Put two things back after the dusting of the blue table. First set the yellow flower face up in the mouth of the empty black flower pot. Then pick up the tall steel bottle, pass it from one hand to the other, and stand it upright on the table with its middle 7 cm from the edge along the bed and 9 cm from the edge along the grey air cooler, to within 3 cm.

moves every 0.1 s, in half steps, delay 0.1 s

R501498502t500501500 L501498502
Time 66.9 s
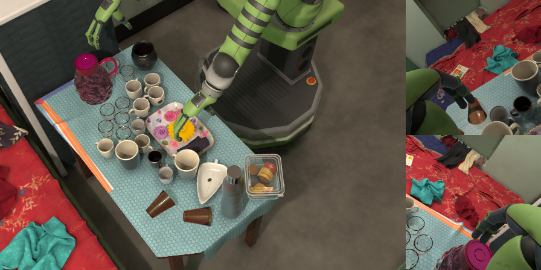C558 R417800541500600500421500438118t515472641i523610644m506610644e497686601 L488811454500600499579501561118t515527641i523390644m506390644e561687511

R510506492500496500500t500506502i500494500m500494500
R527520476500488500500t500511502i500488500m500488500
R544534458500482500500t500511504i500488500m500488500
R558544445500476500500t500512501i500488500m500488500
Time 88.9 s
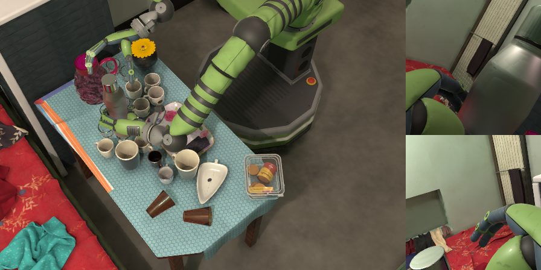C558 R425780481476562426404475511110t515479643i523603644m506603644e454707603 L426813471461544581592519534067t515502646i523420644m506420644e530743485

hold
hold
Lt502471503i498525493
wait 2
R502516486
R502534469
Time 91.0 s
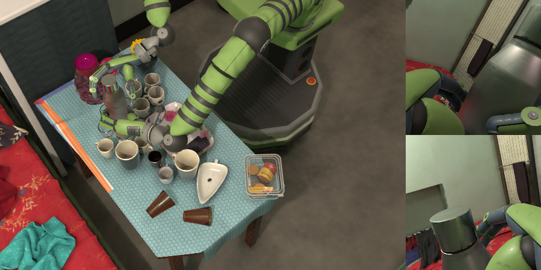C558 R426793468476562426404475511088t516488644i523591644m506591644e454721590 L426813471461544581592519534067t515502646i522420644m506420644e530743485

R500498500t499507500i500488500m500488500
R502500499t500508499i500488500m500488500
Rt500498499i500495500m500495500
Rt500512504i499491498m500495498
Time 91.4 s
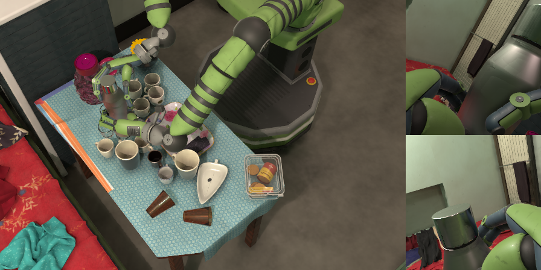C558 R426793468476562425404475511077t515489643i524581644m506581644e455721590 L426813471461544581592519534067t515502646i522420644m506420644e530743485

R499500502t501528507i498483496m500491497
R499500502498500499500t501542506i498477494m500488496
Ri498476494m500487496 Lt500472503i499525494m500514496
Ri498475493m500486496
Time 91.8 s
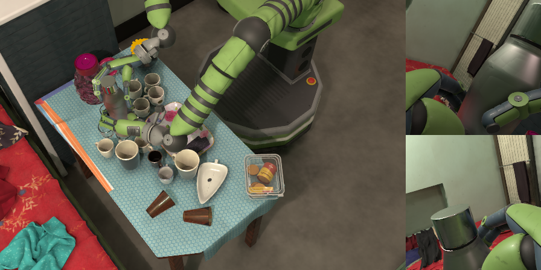C558 R426794467476562425404475511071t515493646i523579644m506580644e455721590 L426813471461544581592519534067t515502646i522420644m506420644e530743485

Rm499485496 Lt500479503i500519496m500511497
L502498501t500493501i500507499m500504499
Lt500501502i499500500m500499500
L504496499t501498501i499499500m500499500
L504496499t501502499i500498500m500498500
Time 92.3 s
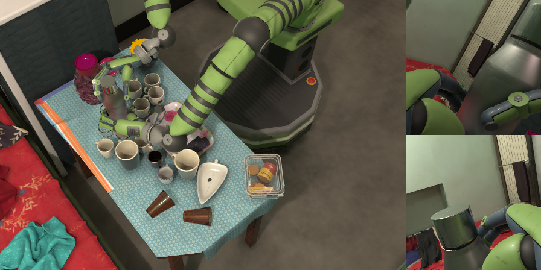C558 R426794467476562425404476511070t515495646i523579644m506580644e455721589 L426813471461544581592519534068t515502647i522418644m505419644e530743485

L505496497t500505497i500498500m500498500
R497496503499502502500 L503498495t499510498i501494499m500493499
R481496508499508502500 L502496484t500516498i501482499m500481499
R462496511500516500500 L502494468t500519496i501476498m501476498
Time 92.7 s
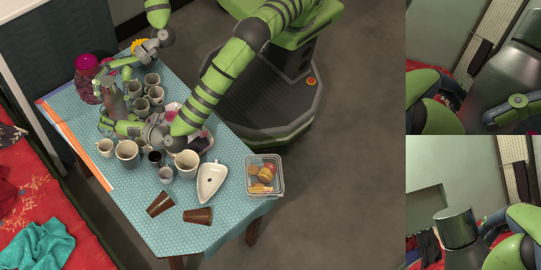C558 R426794467476562425404476511070t514495646i523579644m506580644e455721589 L427813470461544581592519534077t515506646i522414644m505415644e530744485

R437496519500526500500 L501490449i501484499m501486500
R419496524500534500500 L501488434i500497500m500497500
R406496529501540502500 L503488426t500501500i500503501
R399498529501542502500t504533503 L503488424t500499501i500503501
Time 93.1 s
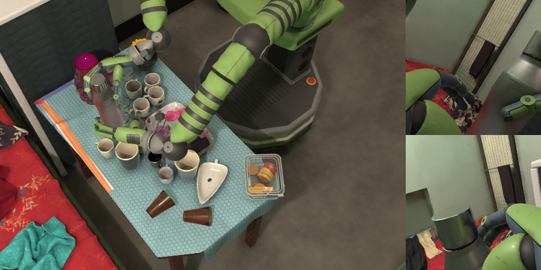C558 R416794470466562429406476524070t513495646i523579644m506581644e454723588 L427812462461544581592519534116t515525642i523393643m506394644e530750483

R400498534501542502500 L503488433t500498501
R402498536499542502500 L501490451
R423498531500532500500 L501492473
R456498519500518500500 Le498584506
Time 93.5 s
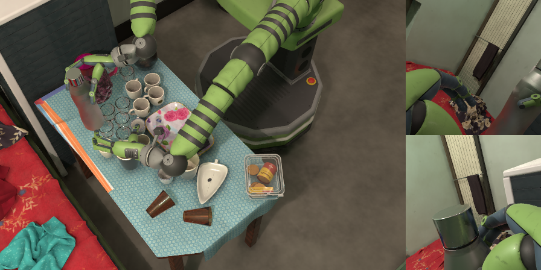C558 R397794476448562441416475547070t514495646i523580644m506581644e454730585 L427811449461544581592519534112t515523643i523395644m506395644e529769482

hold
hold
hold
hold
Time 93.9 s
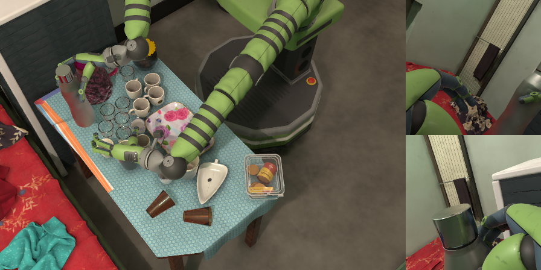C558 R391794478444562445420475554071t514495646i523580644m506581644e454732584 L427810447461544581592519534112t515523643i523395644m506395644e529779483

hold
Rt502524503i498481496m500489497
Rt501507501i499495499m500497499
R501494504t500500502i500501500m500501500
Rt501506501i500501500m500501500
R499492502t500500499i500501500m500502500
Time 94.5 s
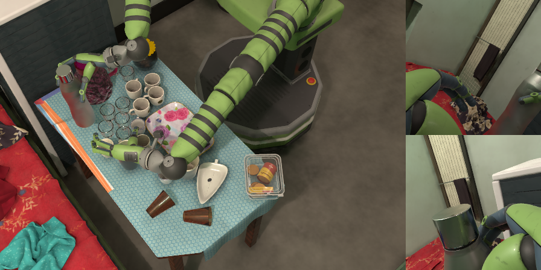C558 R391794478444562445420475554072t514494647i523581644m506582644e454732584 L427810447461544581592519534112t515523643i523395644m506395644e529779483

R501492502t500493497i500505500m500505500
R502480501t500484497i500516500m500516500
R501462502t501482497i500519500m500518500
R503442503
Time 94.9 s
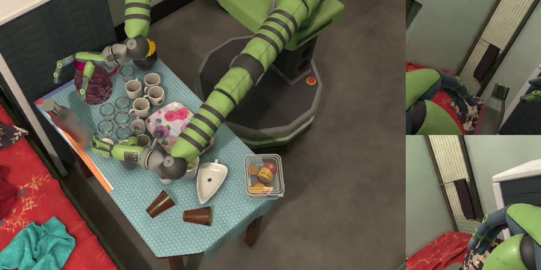C558 R391792478444562445419475554093t515485645i523592644m506593644e454731584 L427810447461544581592519534112t515523643i523395644m506395644e529778483

R506426508t500495499
R517414513
R530406520t500502501
R549412527t500503500e510444532
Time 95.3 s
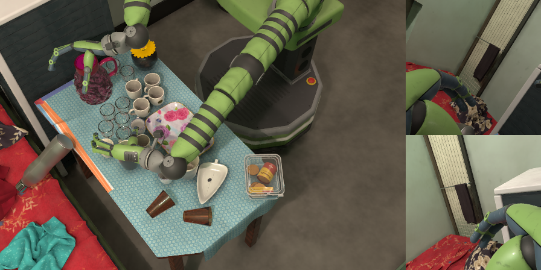C558 R394777480444562445420475554109t515477643i523601644m506602644e456722588 L427810447461544581592519534112t515523643i523395644m506395644e529778483

R562420533e512444532 Le497518503
R565436536 Le495520503
R564446533
R554460531
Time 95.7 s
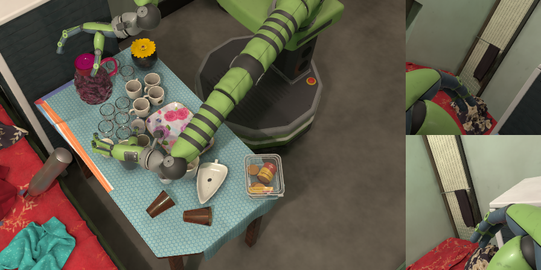C558 R403766484444562445419475554106t515480643i523601644m506602644e458714593 L427810447461544581592519534112t515523643i523395644m506395644e529778483

R543470524
R527480515
hold
hold
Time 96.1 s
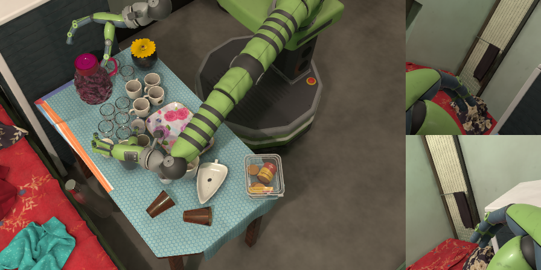C558 R410761488444562445420475554107t515480643i523601644m506602644e460708596 L427810447461544581592519534112t515523643i523395644m506395644e529778483

hold
hold
hold
hold
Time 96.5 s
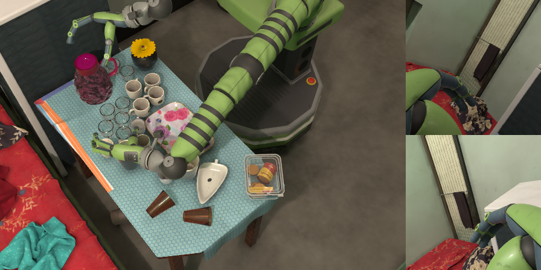C558 R411761488444562445420475554107t515480643i523601644m506602644e460707596 L427810447461544581592519534112t515523643i523395644m506395644e529778483

hold
hold
hold
hold
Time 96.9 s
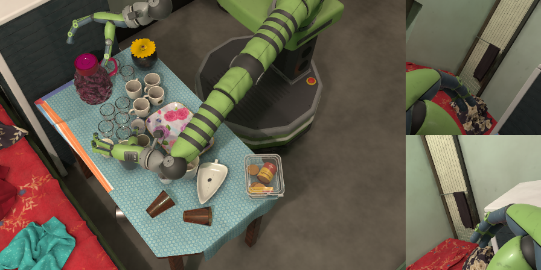C558 R411761488444562445420475554107t515480643i523601644m506602644e460707596 L427810447461544581592519534112t515523643i523395644m506395644e529778483

hold
hold
hold
hold
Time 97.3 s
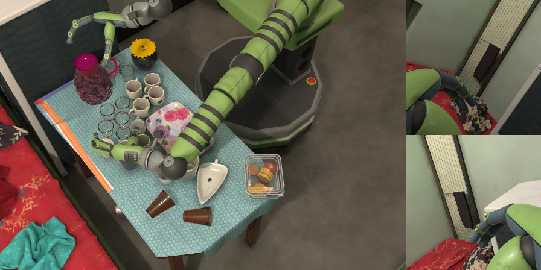C558 R411761488444562445420475554107t515480643i523601644m506602644e460707596 L427810447461544581592519534112t515523643i523395644m506395644e529778483

hold
hold
hold
hold
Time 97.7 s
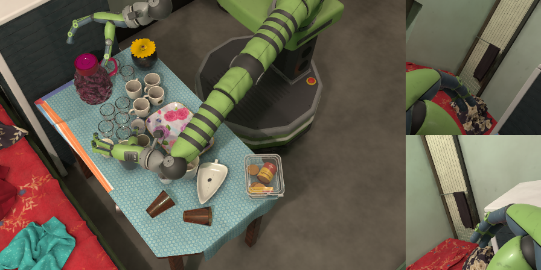C558 R411761488444562445420475554107t515480643i523601644m506602644e460707596 L427810447461544581592519534112t515523643i523395644m506395644e529778483

hold
hold
hold
hold
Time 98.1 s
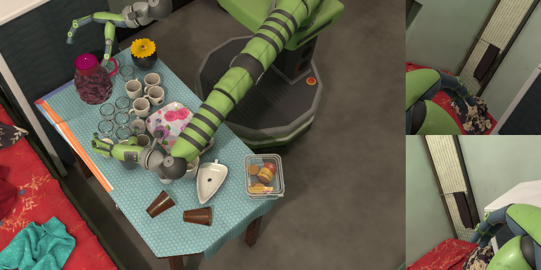C558 R411761488444562445420475554107t515480643i523601644m506602644e460707596 L427810447461544581592519534112t515523643i523395644m506395644e529778483

hold
hold
hold
hold
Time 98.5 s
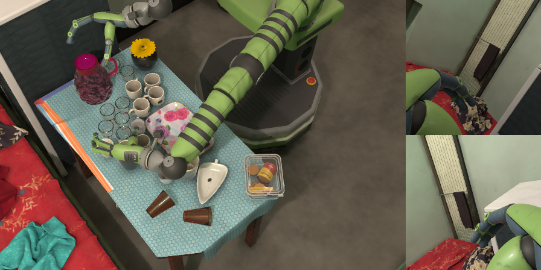C558 R411761488444562445420475554107t515480643i523601644m506602644e460707596 L427810447461544581592519534112t515523643i523395644m506395644e529778483

hold
hold
hold
L505494503
L507488496500498500500
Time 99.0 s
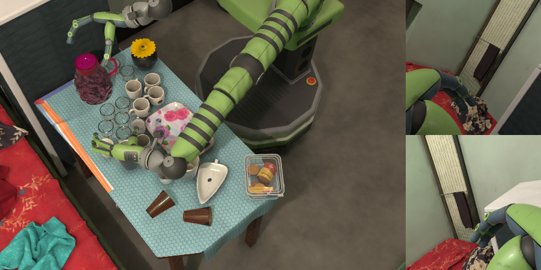C558 R411761488444562445420475554107t515480643i523601644m506602644e460707596 L427810447461544581592519534112t515523643i523395644m506395644e529778483

L512478485498496501500
L520468472498494501500
L527456460497490503500e517476484
L534446449497488503500e525462484
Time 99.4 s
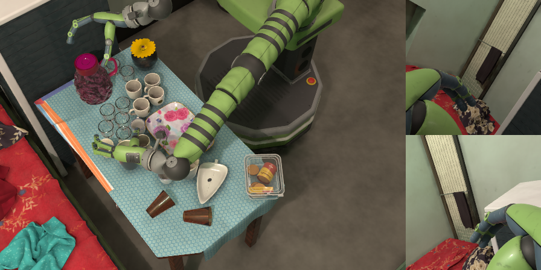C558 R411761488444562445420475554107t515480643i523601644m506602644e460707596 L429806442458544579591520537112t515523643i523395644m506395644e531776481

L541434440495486505500
L549424432493484504500
L557414426493482504500
L567404420492480506500
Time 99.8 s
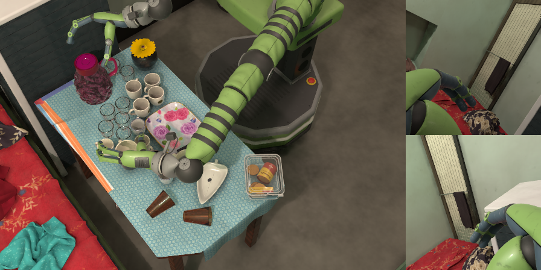C558 R411761488444562445420475554107t515480643i523601644m506602644e460707596 L435795431450545574587524544112t515523643i523395644m506395644e535769478

L573398418492478506500
L582392418492476506500
L590386418492474506500
L599380423492474506500
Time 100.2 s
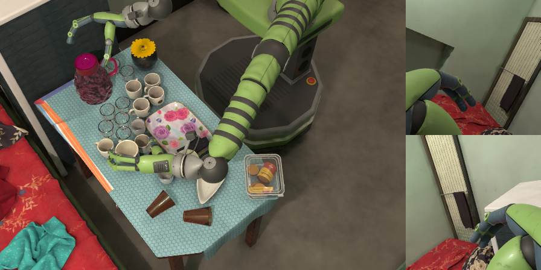C558 R411761488444562445420475554107t515480643i523601644m506602644e460707596 L447778415439546564579529554112t515523643i523395644m506395644e544755474

L604376426490474506500
L611374434490474508500e575414497
L613374441490474508500
L617374448490474508500
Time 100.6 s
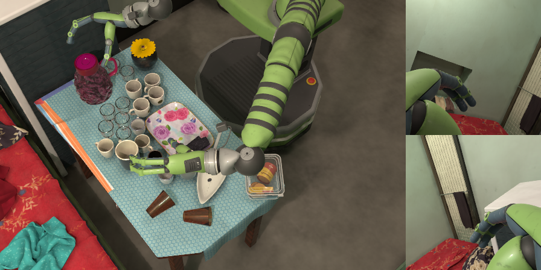C558 R411761488444562445420475554107t515480643i523601644m506602644e460708597 L467753398426546549566536565112t515523643i523395644m506395644e560733474

L615376456490476506500
L614378466490476506500
L613384472490476506500
L610390482490476506500
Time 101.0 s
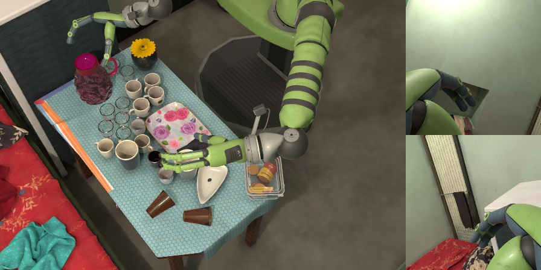C558 R411761488444562445420475554107t515480643i523601644m506602644e460708597 L485735390419546536556542572112t515523643i523395644m506395644e569722476

L604396488492478506500e561434535
L599404495493480504500e559442534
L589412501493482504500
L580422504493484504500
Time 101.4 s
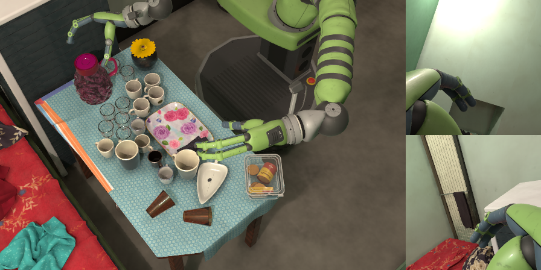C558 R411761488444562445420475554107t515480643i523601644m506602644e460708597 L505715386413544521543548576112t515523643i523395644m506395644e583706485

L570432508493486504500
L561442510495488503500
L549452509496490501500
L537462508498494501500
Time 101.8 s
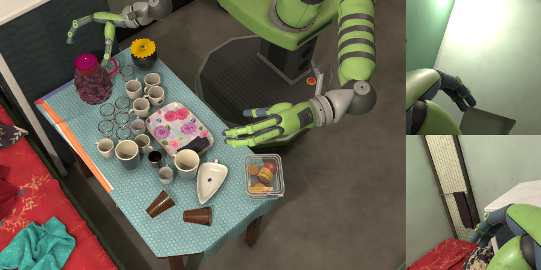C558 R411761488444562445420475554107t515480643i523601644m506602644e460708597 L515705387411543513536551578112t515523643i523395644m506395644e588701490

L527472507498496501500
L517484507
hold
hold
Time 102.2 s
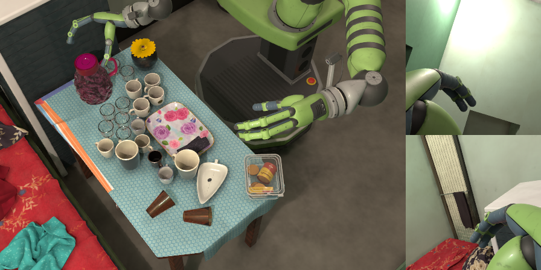C558 R411761488444562445420475554107t515480643i523601644m506602644e460708596 L520701387410542511534552578112t515523643i523395644m506395644e590698493

hold
hold
hold
L498496506
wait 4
R507500498499498502500
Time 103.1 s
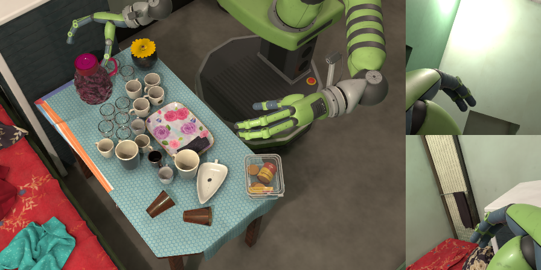C558 R411761488444562445420475554107t515480643i523601644m506602644e460708597 L519701387410542511534552578112t515523643i523395644m506395644e590697493

R527502476498490501500
R568508439493476502500
R620514399489458501500
R676522366485442500500
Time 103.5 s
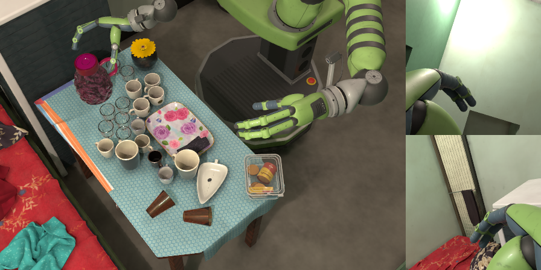C558 R421762478451559437414475544107t515480643i523602644m506602644e463709593 L519701387410542511534552578112t515523643i523395644m506395644e590697493

R737532347484426500500e566520437 L501496504
R795542346484412498500e582522431
R846556364489402495500e595524430
R881570398494398492500e600530433
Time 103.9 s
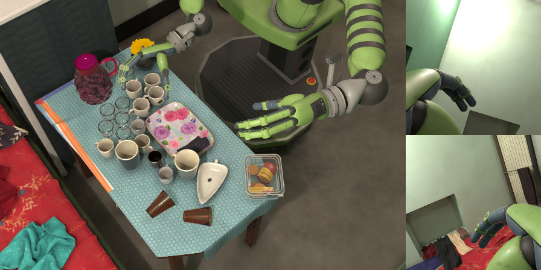C558 R470769449488554416402478499107t515480643i523602644m506602644e476713581 L520701387410542511534552578112t515523643i523395644m506395644e590697493

R898582442499396489500e606532437
R892590488505400489500e606534445
R862594529511406490500e601532456
R815592560515418491500e590530466
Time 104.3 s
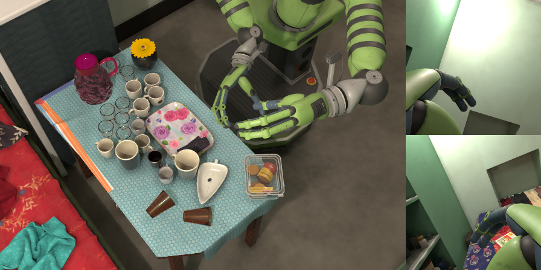C558 R541785442541554427419484444107t515480643i523602644m506602644e495718571 L520701387410542511534552578112t515523643i523395644m506395644e590697493

R754582573514432493500e575526474
R687564568511448497500e557522482
R617542550509466498500e536516489
R556520529504482499500e518508494
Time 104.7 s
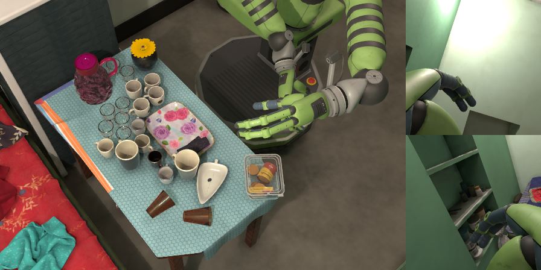C558 R580798454563558449443491419107t515480643i523602644m506602644e506722567 L520701387410542511534552578112t515523643i523395644m506395644e590697493

R519504513
hold
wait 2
R501500502
R504518509501496504500
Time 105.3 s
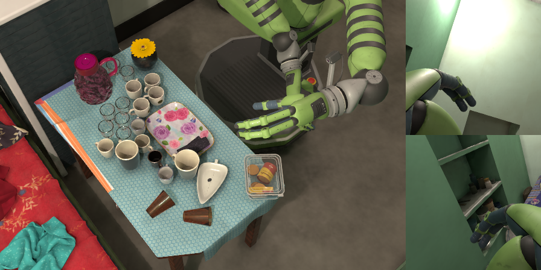C558 R583798456565558452445492417107t515480643i523602644m506602644e507722567 L520701387410542511534552578112t515523643i523395644m506395644e590697493

R512568524506484518500
R522638551509470536500
R525700579513456551500
R520730603516446558500
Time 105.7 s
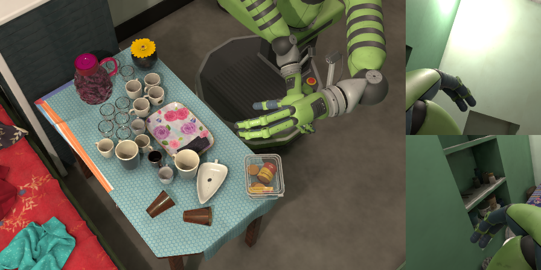C558 R584810459563566459453490412107t515480643i523602644m506602644e509725565 L519701387410542511534552578112t515523643i523395644m506395644e590697493

R507718607516446556500
R499668591514456543500
R493598558507474527500
R497540528503488511500
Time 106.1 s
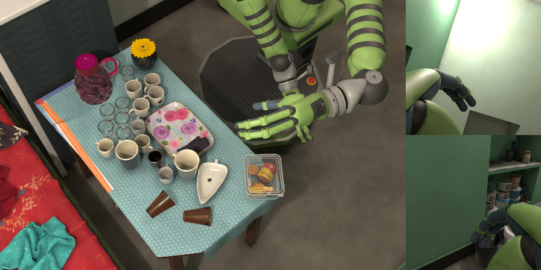C558 R586851479545588485489489401107t515480643i523602644m506602644e517738560 L519701387410542511534552578112t515523643i523395644m506395644e590697493

hold
hold
hold
hold
hold
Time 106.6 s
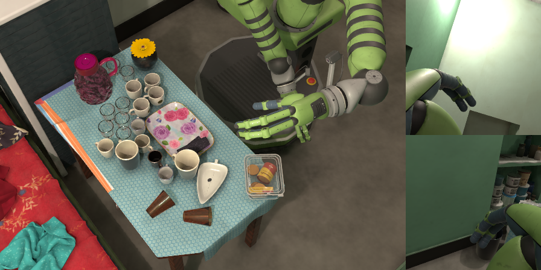C558 R585854481543589487492490401107t515480643i523602644m506602644e518738560 L519701387410542511534552578112t515523643i523395644m506395644e590697493

R499500502 L501498504
R499504502e500508500 L501504504e502508499
R499512502e500516500 L501510504e502516499
R499518502e502524501 L501518504e502526499
R499526502e502530501 L499526504e501534498
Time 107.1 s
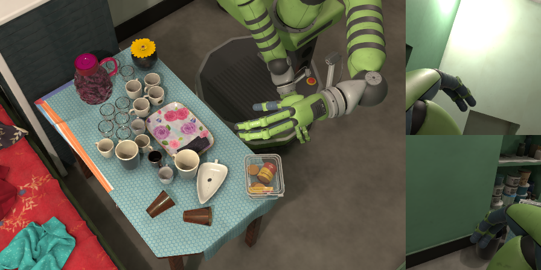C558 R585856481543589487492490401107t515480643i523602644m506602644e517739560 L520702387410542511534552578112t515523643i523395644m506395644e591698493

R499534502e502538501 L499534504e501540498
R501542502e502546499 L499540504e499546498
R501550502e501554498 L501548502e501550498
R499556502e501558496 L501554504e501550498
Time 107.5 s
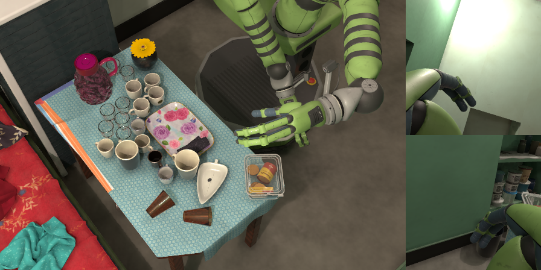C558 R585864481543589487492490401107t515480643i523602644m506602644e517748560 L519710387410542511534552578112t515523643i523395644m506395644e591706493

R499554502e501556498 L501554504e501550498
R499548502e502552499 L501548504e501550498
R501542502e502548501 L501544504e499550498
R499542502e502548501 L501542504e499550498
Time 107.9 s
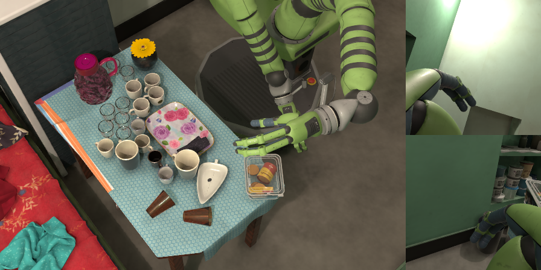C558 R585873481543589487492490401107t515480643i523602644m506602644e517757560 L520720387410542511534552578112t515523643i523395644m506395644e591714493

R499544502e502550501 L499544504e499552498
R499548502e502552501 L499546504e499552498
R501548502e502554499 L499548502e501552498
R502546501e502552499 L501546502e501550498
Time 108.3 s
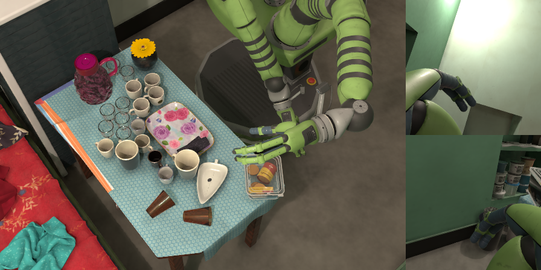C558 R585881481543589487492490401107t515480643i523602644m506602644e517764560 L519728387410542511534552578112t515523643i523395644m506395644e591721493

R500544500e502548501 L501544502e501550498
R499544502e502548501 L501542504e499550498
R499544502e502548501 L499542504e499550498
R499544502e502548501 L499542504e499550498
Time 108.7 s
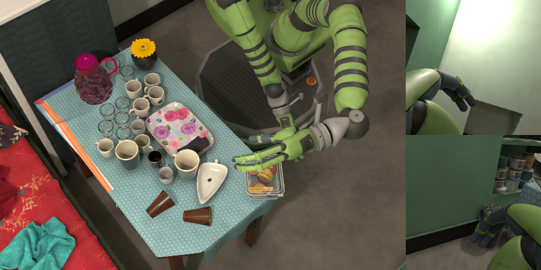C558 R585889481543589487492490401107t515480643i523602644m506602644e517772560 L520736387410542511534552578112t515523643i523395644m506395644e591729493

R499544502e502548501 L499544504e501550498
R499546502e502550501 L501544502e501550498
R501542502e502546501 L501542502e501550498
R501542502e500548500 L501540502e499548498
